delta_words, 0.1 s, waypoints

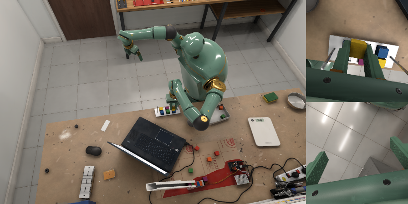R -130 1013 1031, 25 96 13, 76 -12 -64, 110. L 148 1166 676, 2 97 -23, -99 -1 -11, 24. Base. Camera 2036, 0 85 53, 100 0 0

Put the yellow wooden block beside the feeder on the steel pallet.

R right 0 tipleft 1 L right 6 down 52 away 53 tipaway 1 close 24 B500500500
